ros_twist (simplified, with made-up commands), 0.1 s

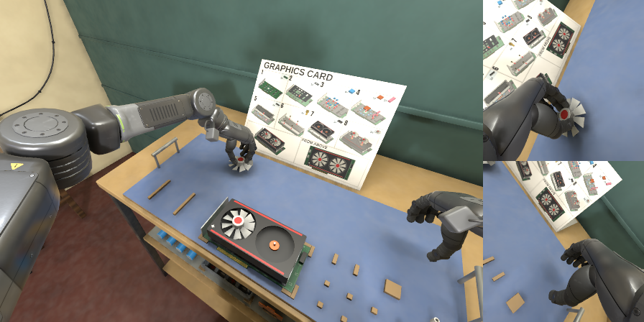R 408 -292 121, 0 0 -100, 100 1 0, 63, tips 15 8 125, 21 85 126, 4 86 126, -12 86 122, -27 88 109. L 649 95 56, 0 0 -100, -39 92 0, 20, tips 16 -28 125, 21 -63 125, 3 -64 126, -12 -57 122, -28 -59 109. Base. Camera 147 12 516, 73 12 -68, 14 -99 -2

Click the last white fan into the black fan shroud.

right_twist: {linear: {x: 0.000, y: 0.000, z: 0.000}, angular: {x: 0.00, y: 0.00, z: 0.00}}
right_gripper: {position: 0.063}
right_thumb: {thumb_x: 0.000, thumb_y: 0.000, thumb_z: 0.000}
right_index: {index_x: 0.000, index_y: 0.000, index_z: 0.000}
right_middle: {middle_x: 0.000, middle_y: 0.000, middle_z: 0.000}
right_ring: {ring_x: 0.000, ring_y: 0.000, ring_z: 0.000}
right_little: {little_x: 0.000, little_y: 0.000, little_z: 0.000}
left_twist: {linear: {x: -0.049, y: -0.028, z: 0.121}, angular: {x: 0.01, y: 0.02, z: -0.09}}
left_gripper: {position: 0.005}
left_thumb: {thumb_x: 0.000, thumb_y: 0.000, thumb_z: 0.000}
left_index: {index_x: 0.000, index_y: 0.000, index_z: 0.000}
left_middle: {middle_x: 0.000, middle_y: 0.000, middle_z: 0.000}
left_ring: {ring_x: 0.000, ring_y: 0.000, ring_z: 0.000}
left_little: {little_x: 0.000, little_y: 0.000, little_z: 0.000}
cmd_vel: {linear: {x: 0.000, y: 0.000}, angular: {z: 0.00}}
